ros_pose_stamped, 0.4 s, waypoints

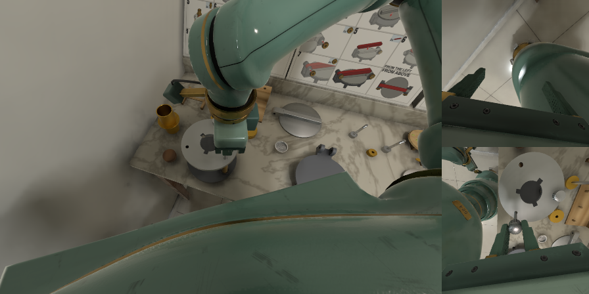R 281 -71 1031, 0 0 -100, 97 -24 0, 24. L 118 235 468, 0 0 -100, 0 -100 0, 110. Base. Head -15 64. Camera 127 -16 1350, 42 -11 -90, -26 -97 0
right_pose: {position: {x: 0.2811, y: -0.0709, z: 1.0311}, orientation: {x: -0.788, y: -0.616, z: 0.000, w: 0.001}}
right_gripper: {position: 0.0239}
left_pose: {position: {x: 0.1185, y: 0.2347, z: 0.4682}, orientation: {x: -1.000, y: 0.000, z: 0.001, w: 0.000}}
left_gripper: {position: 0.1100}
base: {forward: 0.0000, left: 0.0000, turn_left: 0.000}
head: {pan: -0.261, tilt: 1.116}

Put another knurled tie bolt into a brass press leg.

right_pose: {position: {x: 0.2809, y: -0.0707, z: 1.0191}, orientation: {x: -0.788, y: -0.615, z: 0.002, w: 0.002}}
right_gripper: {position: 0.0161}
base: {forward: 0.0002, left: -0.0001, turn_left: 0.000}
head: {pan: -0.261, tilt: 1.114}
